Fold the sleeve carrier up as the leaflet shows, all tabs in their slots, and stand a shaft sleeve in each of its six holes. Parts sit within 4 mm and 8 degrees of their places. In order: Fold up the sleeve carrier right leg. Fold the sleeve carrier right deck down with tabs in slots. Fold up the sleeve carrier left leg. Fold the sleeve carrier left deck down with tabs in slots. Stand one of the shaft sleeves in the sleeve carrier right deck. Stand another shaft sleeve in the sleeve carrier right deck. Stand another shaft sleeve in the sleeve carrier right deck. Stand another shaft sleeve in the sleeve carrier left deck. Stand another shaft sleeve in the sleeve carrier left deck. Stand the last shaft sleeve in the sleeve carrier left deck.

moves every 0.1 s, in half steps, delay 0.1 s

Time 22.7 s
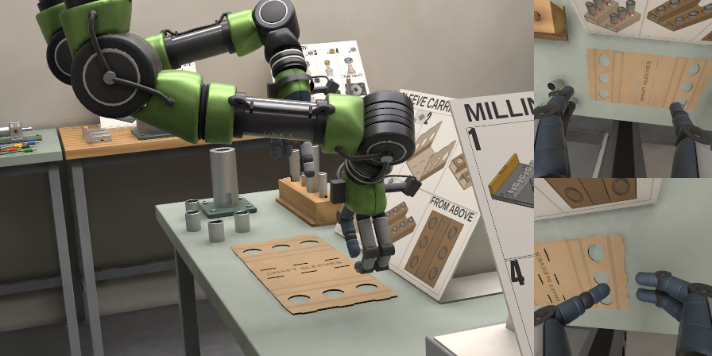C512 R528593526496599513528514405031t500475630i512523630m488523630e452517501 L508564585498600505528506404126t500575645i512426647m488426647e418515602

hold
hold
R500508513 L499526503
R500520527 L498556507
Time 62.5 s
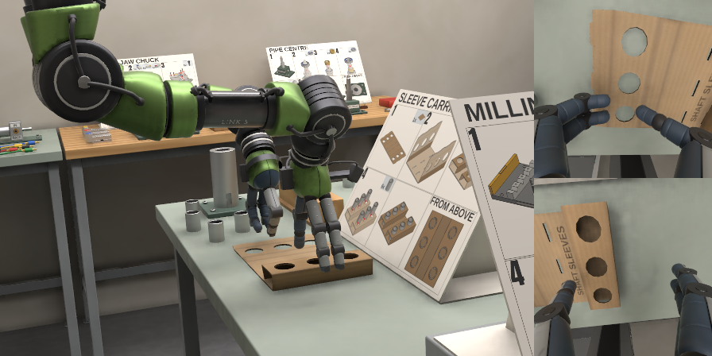C512 R513593547502600495529495404126t500425645i512574647m488574647e439518502 L495601602503600492529491405031t500524630i512477630m488477630e409517606

R496510508 L483504518
R496510508 L484506517495500497500
R497510505 L488508514
R497522503 L489512512
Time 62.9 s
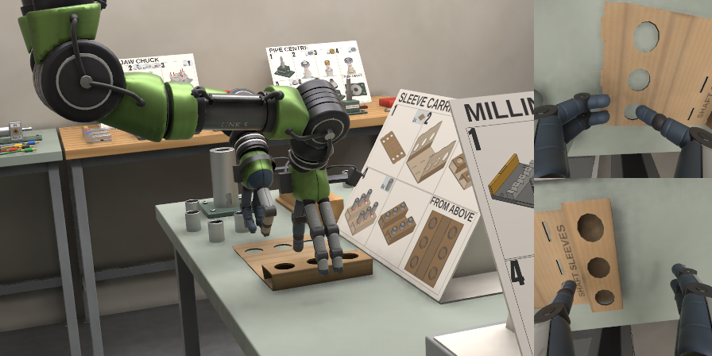C512 R513595548502600495529495404126t500425645i512574647m488574647e439518502 L492602605504599489529488405031t500524630i512477630m488477630e407517606

R498536501498500501500 L492512509
R498544501 L494512508
R497542499 L498510507
R497538499499500498500 L497510505
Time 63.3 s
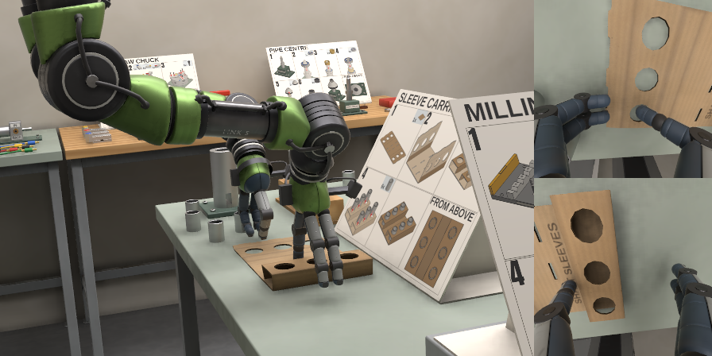C512 R512601549501600494529494404126t500425645i512574647m488574647e441518503 L491604607504599488529487405031t500524630i512477630m488477630e408517607

R497534499 L497508503
R497532499 L497506503
R497536499
R496536499 L499504503
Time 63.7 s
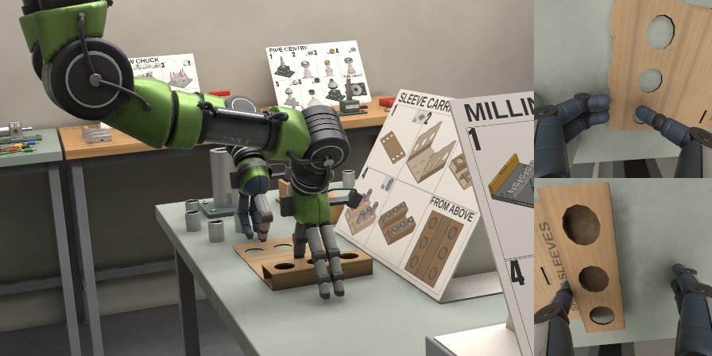C512 R513605549502600498529497404126t500423644i512574647m488574647e443518503 L491606607504599488529488405031t500524630i512477630m488477630e409517607

hold
Rt500503502
hold
Rt500504502m500499500
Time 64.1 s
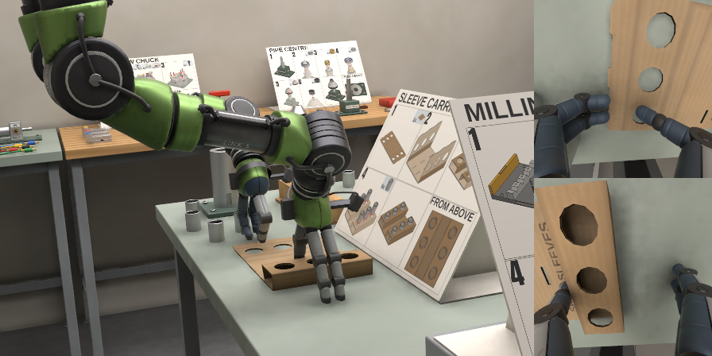C512 R513605549501600500529500404126t500423645i512575646m488575646e443518503 L490606607504599488529488405031t500524630i512477630m488477630e409517607

Rt500504502 L503500501
R496528499t500504502m500498500
Rt500504502
Ri500498501m500497501 L505502503
Rt500505502 L508502504
Rt500505503
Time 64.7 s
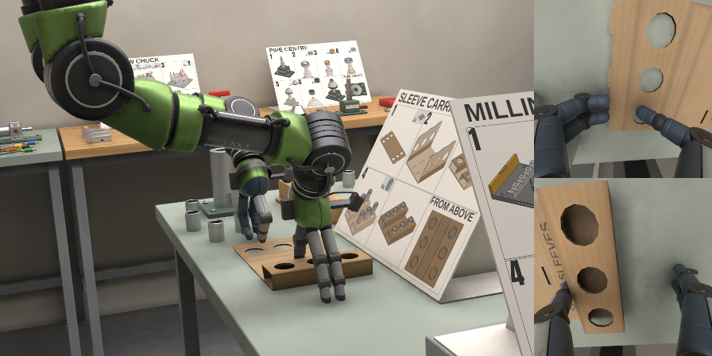C512 R513605549501600501529500404126t500423645i512575646m488575646e443518503 L490606607504599488529488405031t500524630i512477630m488477630e409517607

Rt500506503m500497502
Ri500497501m500496502
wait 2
R496530499t500506503 L502508508498500501500
R494530502 L504514511496502501500
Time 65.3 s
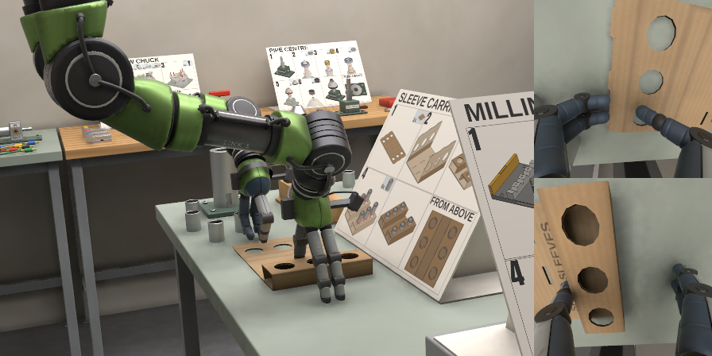C512 R513605549501600501529500404126t500424645i512575646m488575646e443518503 L491606608504599488529488405031t500524630i512477630m488477630e410517608

R494532502t500507503i500497501m500496502 L504516511
L502514508
R494532502m500495502
hold
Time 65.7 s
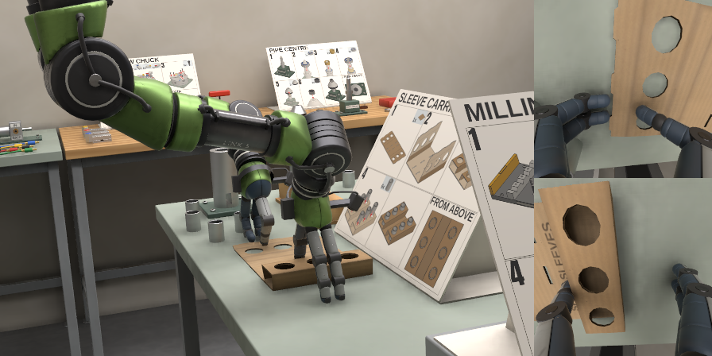C512 R513605549501600501530501404126t500425646i512575646m488575646e443518503 L491608609504599487528486405030t500524630i512477630m488477630e412516609

hold
Rt500506502i500496501m500494502 L506502498i500499501m500499501
L509500495
L510500491
Rm500493502 L509500489i500499501m500499501
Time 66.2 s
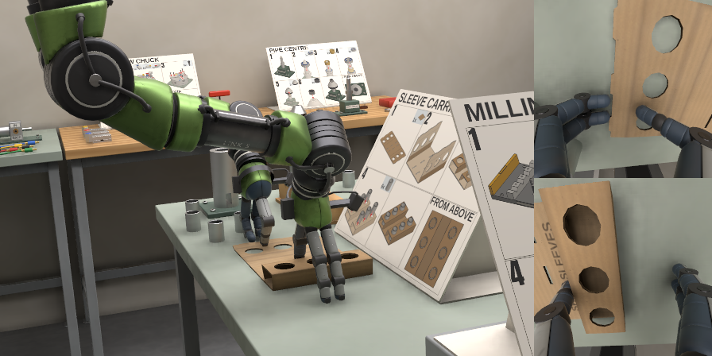C512 R513605549501600501530501404126t500425645i512574646m488575646e443518503 L492608608504599487528486405030t500524630i512477630m488477630e412516609

hold
hold
Ri500497502 Li500502500
Li500503500m500502500
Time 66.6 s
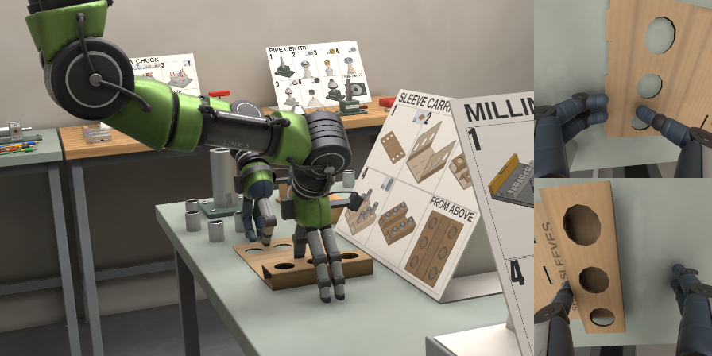C512 R513605549501600501530501404126t500425645i512574646m488574646e443518503 L492608607504599487528486405033t500524630i512474631m488474631e412516608

hold
Li500504500m500503500
L504504499m500503499
Rt500506503 L505504496i500505499
L505500494m500504499
L505494494
Rm500495502 L505488494i500506498
Ri500496501 L505482494m500505498
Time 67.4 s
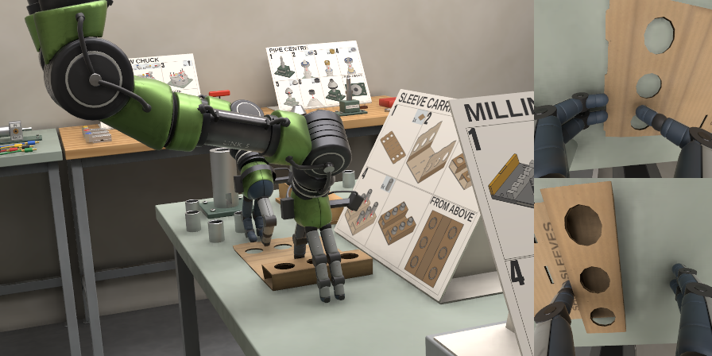C512 R513605549501600501530501405126t500426646i512574647m488573646e443518503 L492607607504599487528486405033t500524630i512474632m488474632e412516608

Rt500505502 L505478494i500507497m500506498
L506474492i500508497
Rm500496502 L507470489503500501500m500507497
Rt500504502 L510466484507500502500i500509496m500508497
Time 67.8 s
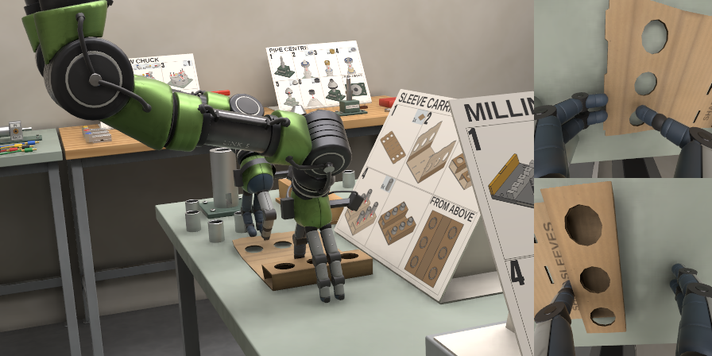C512 R513605549501600501530501405126t500426646i512574647m488573647e443518503 L492603607504599487528487405033t500524630i512474632m488474632e410517607

Ri500497501 L512462477514500504500
Rm500496502 L513460469521500506500i500510496m500508497
L515460462523500507500i500510496m500509497
Ri500498501 L517464455525500507500i500510496m500509497
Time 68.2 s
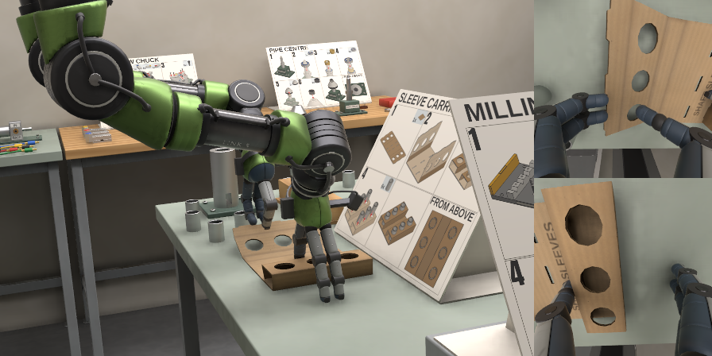C512 R513605550501600501530501404126t500426646i512573647m488574647e443518503 L493597604501600496529495404033t500524630i512475631m488475631e407517605

Rt500503501 L520470450523500507500
L521476445523502507500i500509497
L521484441521502506500
L521492441516500505500i500506499
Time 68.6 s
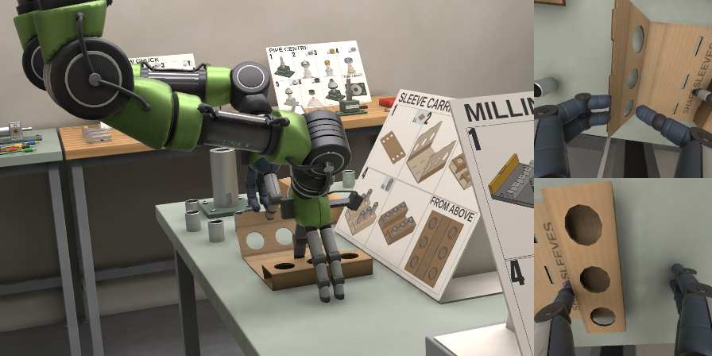C512 R513605549501600501530501404126t500425646i512573647m488573647e443518503 L495591597497599510529510405027t500524630i512480628m488480628e409517603

Rt500503502i500499501m500497501 L517492459509500503500i500503501m500502502
L505488496501500502500i500501502m500499503
Ri500501500 L494488535491500499500i500499502m500497503
L486498563482500495500i500497502m500496502
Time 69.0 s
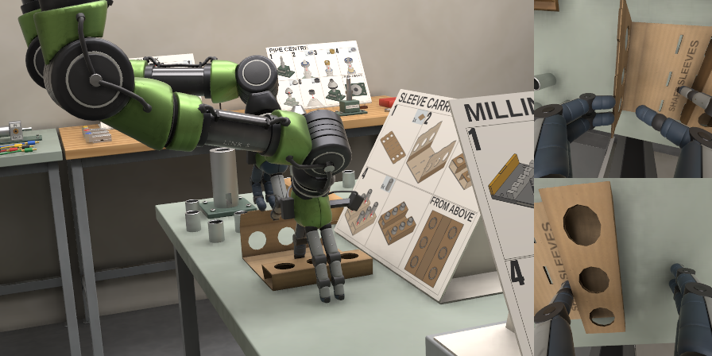C512 R513605549501600500530500404126t500424645i512572648m488573647e443518503 L497589591495599515528516405025t500524630i512483629m488482629e410517602

Rm500499500 L479518575475500493500i500495502m500495501
Ri500501499 L479538575470500492500i500495501
L483552566470500491500
Ri500501499 L489558552472500492500i500498500
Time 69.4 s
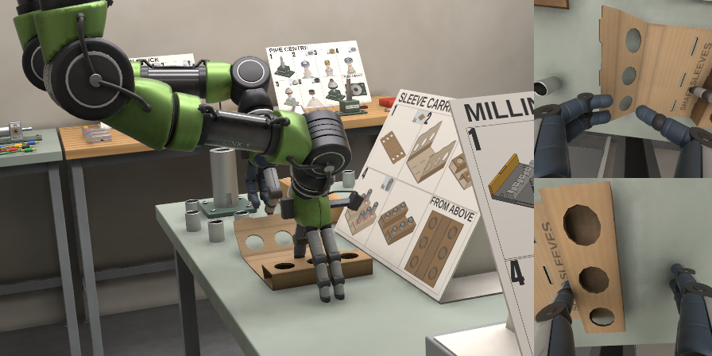C512 R513605549501600501530500404126t500425646i512573647m488573647e443518503 L494590601498600503529504404029t500524630i512479631m488478631e407517604

Rm500499500 L493558531477500493500
Rt500504501 L500554513482500495500i500499500
L503542501488500495500
Ri500501500
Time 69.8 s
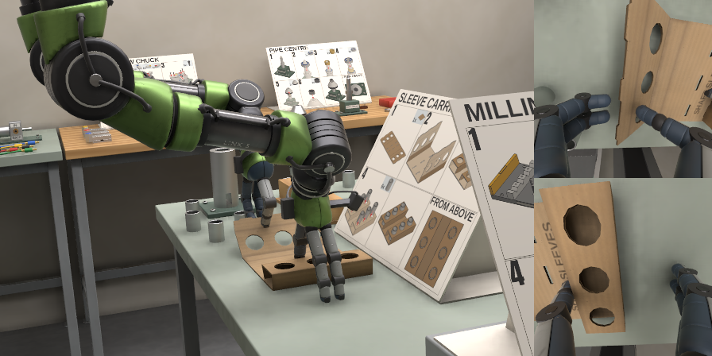C512 R513605549501600501530501404126t500425645i512574646m488574646e443518503 L493600607503599488529488405030t500524630i512477631m488477631e409517607

Rm500499501
hold
Rt500504502
hold
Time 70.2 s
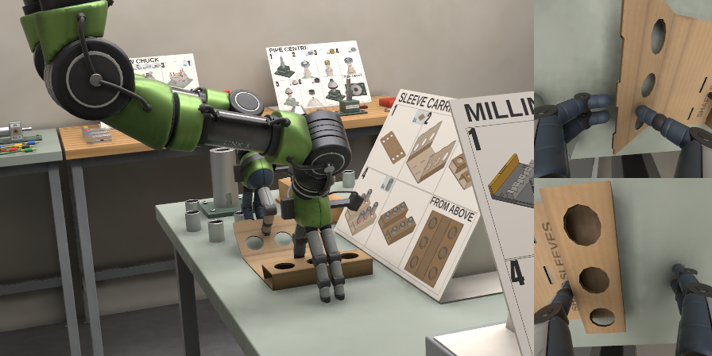C512 R513605549501600501530500404126t500425645i512574647m488574647e443518503 L493602606504599487528486405031t500524630i512477631m488477631e410517608

hold
hold
L501504504
Rt500504503
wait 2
L503502501
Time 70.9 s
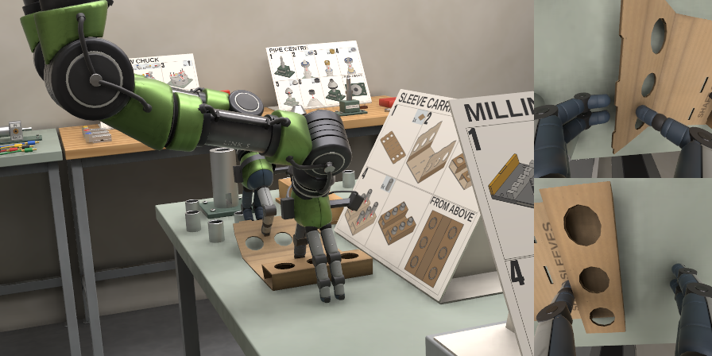C512 R513605550501600501530501404126t500425646i512574647m488574647e443518503 L493603606504599487528486405031t500524630i512477631m488477631e410517608

hold
Rt500504501
L503504501
L504516499501500502500
L503528497505500503500
Rm500499500 L505536496514500504500
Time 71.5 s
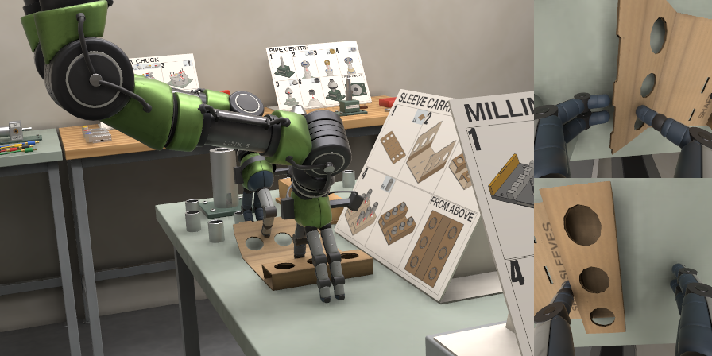C512 R513605550501600501530501404126t500425645i512574647m488574647e443518503 L493604606504599487528487405031t500524630i512477631m488477631e411517608

L503536497523500507500
L502532499530500509500
L502528499532500509500t500502501
L501524502530500509500t500503503i500503499
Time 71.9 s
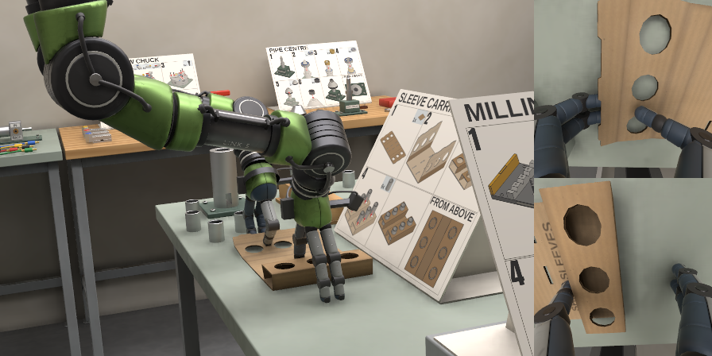C512 R513605549501600501529501404126t500425645i512574647m488574646e443518503 L493608606500600498529498404032t500522627i512474632m488474632e412516607

L501520502528500508500i500503498m500503498
L500516500526500509500t500502503i500504497m500505497
Rt500505502 L500514500524500509500t500500503i500506497m500506497
Ri500501499 L502512499524500509500t500500503m500507497
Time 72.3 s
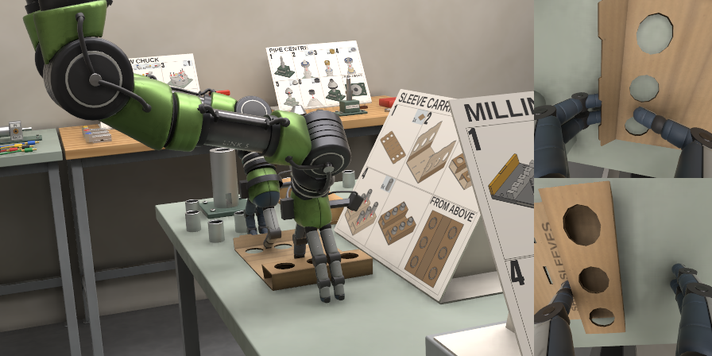C512 R513605549501600501529501404126t500424645i512574647m488574646e443518503 L493608605496599513528513405029t500520624i512474632m488474632e413516605

L501510497523500507500
L503508497521500506500m500506497
Ri500501500m500500501 L503504495519500507500
Rt500505503 L504502492516500505500t500504504i500505498m500505498
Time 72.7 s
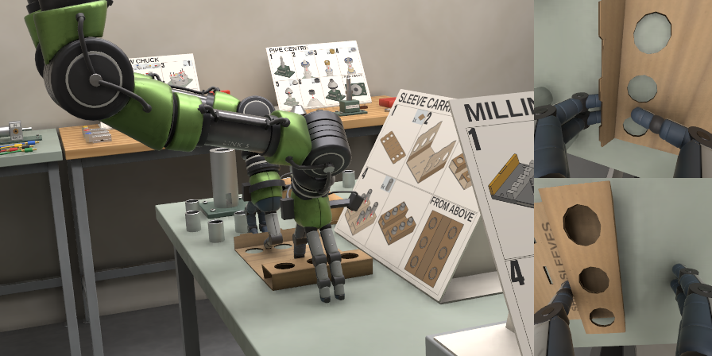C512 R513605549501600501529501404126t500425645i512574646m488574646e443518503 L493608605494597522528523407027t500518624i512474632m488474632e413516604

Rt500505503m500499501 L505500488514500506500i500504498m500504498
L505498484t500506504i500503498m500503498
L507496481t500507505i500503499
L507496477496500499500t500508505i500503499
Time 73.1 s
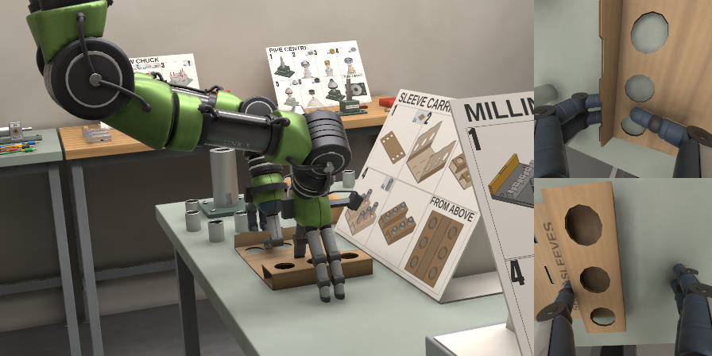C512 R513605550501600501530501404126t500426646i512575646m488575647e443518503 L494607604492595529527530409027t500517624i512473631m488473632e414516603

L507496477486500496500m500504499
Rt500504501i500499500 L507500477475500493500t500505503m500505498
L507502481466500492500t500502501i500506498m500506498
Rt500504501 L505504484461500489500t500498499i500508497m500508497
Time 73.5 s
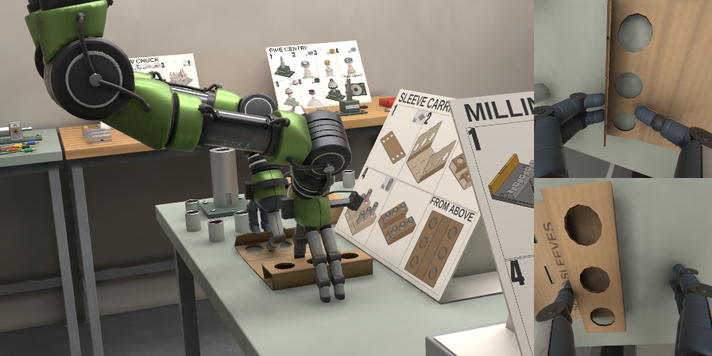C512 R513605550501600501530501404126t500425646i512575646m488575647e443518503 L495606600495598518528519406035t500523628i512471632m488471632e413516603

Ri500499501 L506504486459500490500t500496498i500510497m500510497
Rm500498500 L507504487466500492500t500493497i500513496m500514496
Rt500503502 L507504487475500493500t500494497i500515495m500515495
Rm500497501 Lt500499500i500512496m500513496
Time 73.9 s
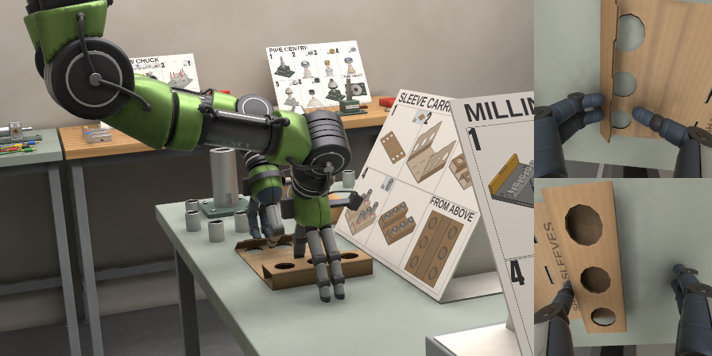C512 R513605550501600501529501404126t500426645i512575646m488575646e443518503 L495606599499600501529501404032t500518626i512469632m488469632e412516605

Ri500498501 Lt500504502i500508498m500509498
L503502497500500500500t500508504i500499501m500499501
L501496504505500503500i500497502m500496502
L497492511i500497503m500496502
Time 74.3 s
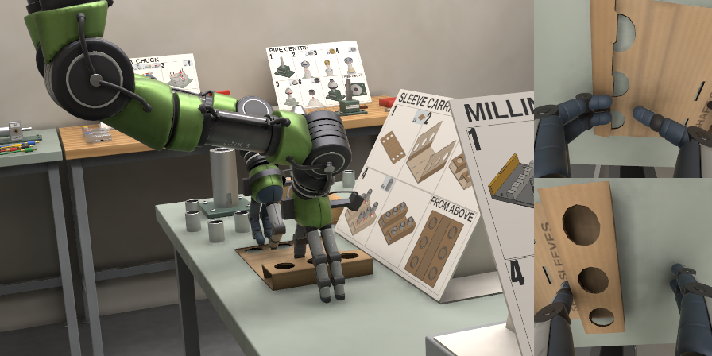C512 R513605549501600501529500404126t500424645i512573647m488573647e443518503 L496606597501600498528498404026t500522628i512478629m488479629e413516605

L495492518i500497503
L493496523498500501500m500496502
L493498525496500499500t500503500i500495501m500496501
L494502527489500497500i500495501m500498500
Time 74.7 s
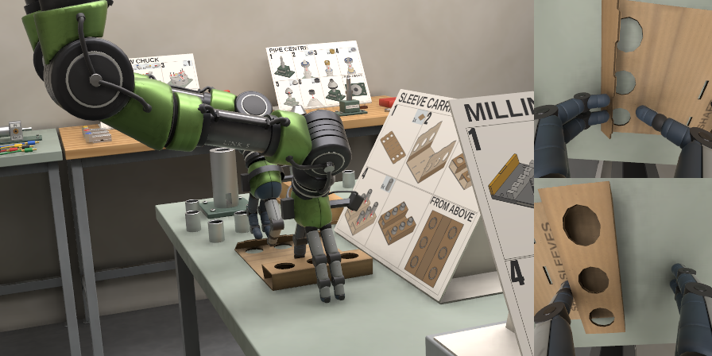C512 R513605549501600501530500404126t500424645i512574647m488573647e443518503 L495605600500600499529499404032t500524629i512476631m488475631e411517605

Rt500505502 L495506525482500495500t500504500i500494500m500497499
Ri500500499m500499500 L499512517477500494500t500505500i500494499m500495499
Rt500506502 L500512508475500493500i500497499m500496500
Rt500506503 L503510503482500495500t500503500i500499499m500497500
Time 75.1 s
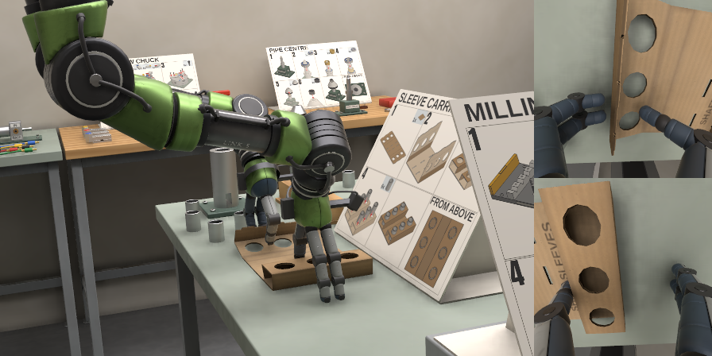C512 R513605549501600501530501404126t500424645i512574646m488574646e443518503 L494606603503599488528488405043t500530629i512469631m488471630e412516607

L503506501489500497500i500501500
L503504501
Ri500499501
hold
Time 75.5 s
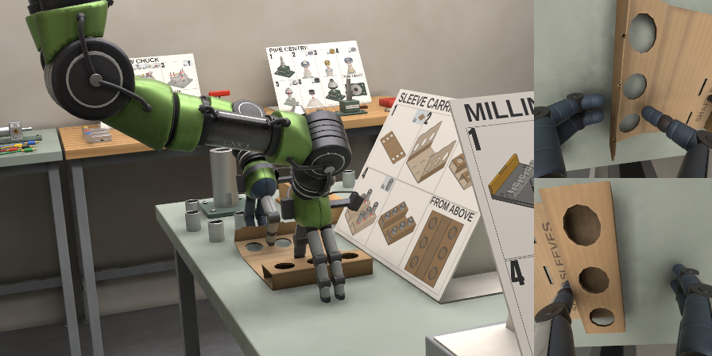C512 R513605549501600501530501404126t500425646i512574646m488574646e443518503 L494606603505598483528483406045t500531629i512470631m488469631e412516608

hold
Rm500499501 L506504492496500499500
L508504479493500498500
L513504462491500497500
Rm500498501 L516502451491500499500
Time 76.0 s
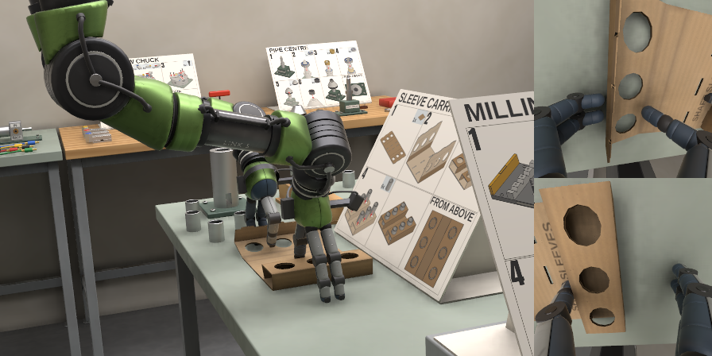C512 R513605550501600501530501404126t500425646i512574646m488574646e443518503 L494607601505598481528480406045t500531629i512470631m488469631e413516608

Rt500506502 L519500446493500498500
L519500446493500498500
L516500451
L515500460
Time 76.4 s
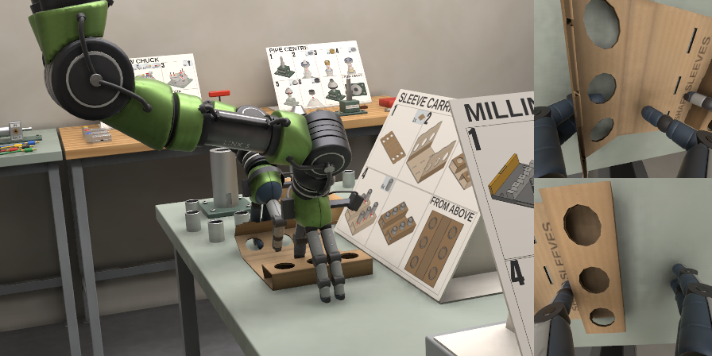C512 R513605550501600501530501404126t500425645i512574646m488574647e443518503 L497607591507597477528476407046t500531629i512469631m488468631e415516607

L509498470i500501499
Ri500498501 L508496479m500503500
L505492484i500504499
L506488486i500506499m500506499
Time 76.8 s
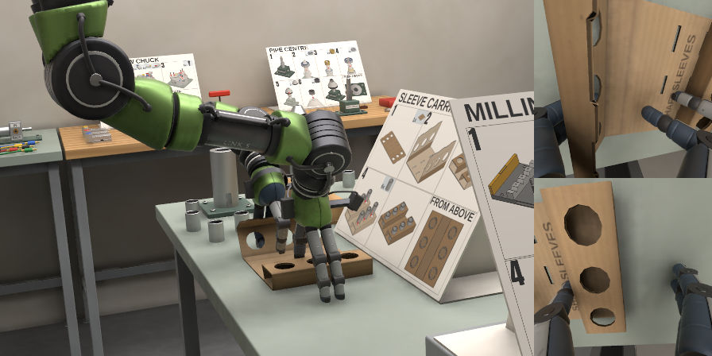C512 R513605550501600501530501404126t500425645i512575646m488575646e443518503 L498606587507597477528476407049t500531629i512465631m488465632e415516606

L507486487m500507498
Rm500497501 L507484487i500508498m500508498
L506484486i500509498m500509498
L506484486i500510498m500510497
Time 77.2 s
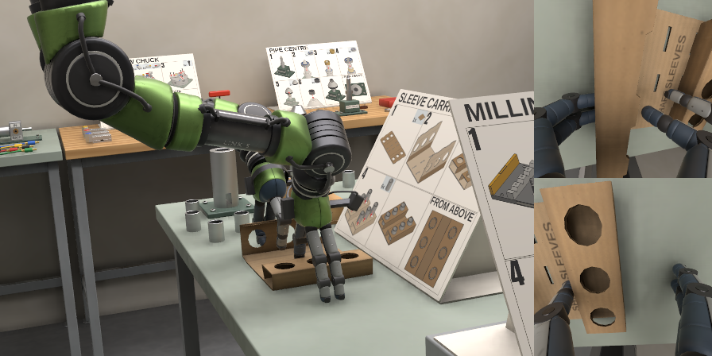C512 R513605550501600501530501404126t500425645i512575646m488575646e443518503 L499604586507597477528476407050t500531629i512465631m488465632e414516605

Ri500497501 L507484483i500511498m500511497
L507484483i500512497m500512496
Rt500505503 L509486481i500513497m500513496
Rt500504503 L509488481i500514496m500514496
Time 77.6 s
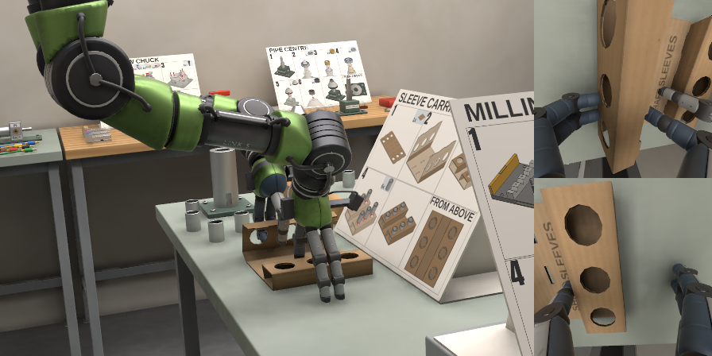C512 R513605550501600501530501404126t500425646i512574646m488575646e443518503 L499601585507597477528476407049t500531629i512465631m488465631e413516605

Rm500496502 L509492481m500514496
Rt500504502 L507498483i500512497m500513496
L507500487i500510498m500511497
L505502494t500501500i500507499m500507498
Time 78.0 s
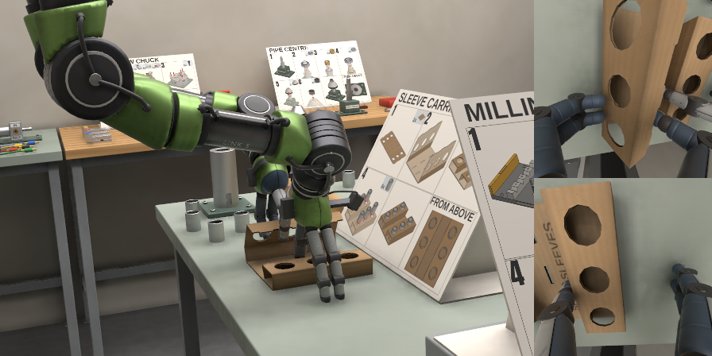C512 R513605550501600501529501404126t500425646i512574647m488574647e443518503 L500600582507597477528476407043t500532629i512472629m488472629e413516604

Rm500497501 L500500508496500499500t500501500i500505499m500505499
Rt500505501 L497496524t500501500i500504499
L494486533494500500500i500502500m500502500
L492472536494500500500i500496502m500496502
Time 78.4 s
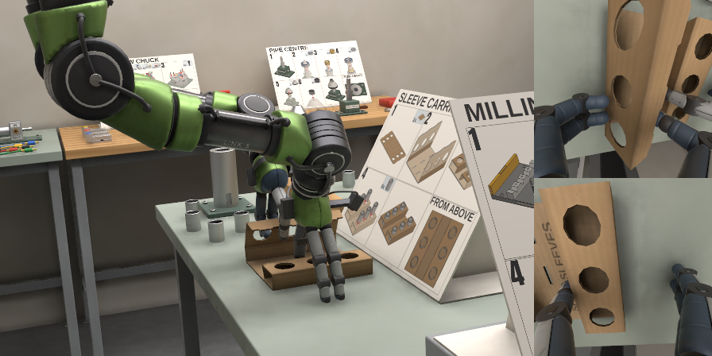C512 R513605549501600501529500404126t500424645i512574647m488573647e443518503 L500599584507597475528474407040t500533629i512476628m488476628e412516605

Ri500498501 L492454530496500499500i500493502m500493502
L494440527i500493502m500493502
Rt500506503 L494438529m500495501
L491446538503500501500
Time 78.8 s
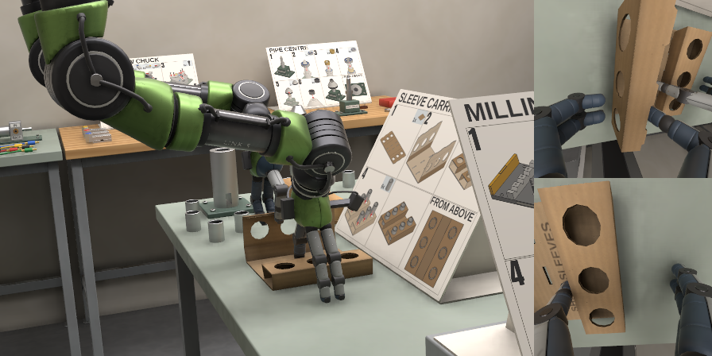C512 R513605549501600500529500404126t500424644i512574647m488574647e443518503 L498590589508596473527472408047t500534630i512469631m488470631e408517605

Rt500507503 L487466552505500503500i500499500
Rm500498500 L485486561505500503500
Rt500507504i500499501 L488500550505500503500
hold
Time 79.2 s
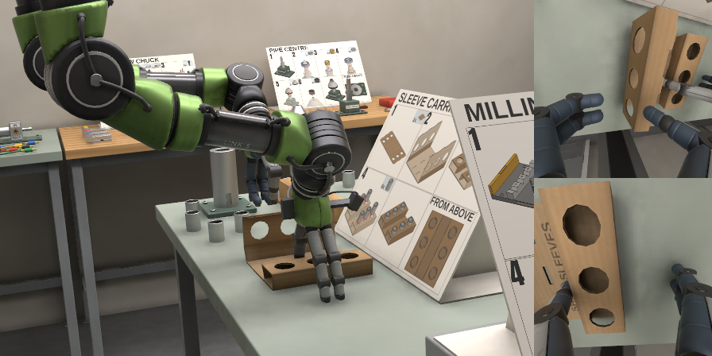C512 R513605549501600501529500404126t500424645i512574647m488574646e443518503 L496586597507597476528475407048t500534630i512468631m488468631e406517606

Rt500507504m500498501
Rt500507503
hold
Ri500498500
L501510504498500501500t500499500m500501500
L502528506493500498500t500494498i500503499m500504499
